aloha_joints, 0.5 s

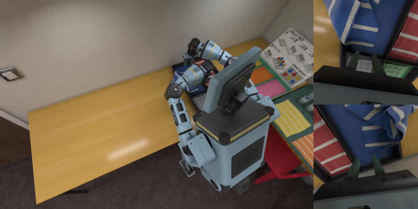R joints 135 12 -103 45 -74 91 -133, 682 -158 907, 0 0 -100, 27 96 0, 36. L joints 136 -5 -91 79 -78 90 79, 461 -110 908, 0 0 -100, -9 -100 0, 36. Torso joints 307. Base. Camera 13 561 1943, 39 -26 -89, -48 -87 4
[2.366, -0.088, -1.591, 1.387, -1.357, 1.572, 1.386, 0.33, 2.363, 0.217, -1.799, 0.794, -1.298, 1.586, -2.313, 0.33, 0.307, 0.000, 0.000, 0.000]

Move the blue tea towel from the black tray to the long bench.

[2.366, -0.088, -1.591, 1.387, -1.357, 1.572, 1.386, 0.33, 2.324, 0.163, -1.806, 0.823, -1.308, 1.538, -2.126, 0.33, 0.307, 0.000, 0.000, 0.000]
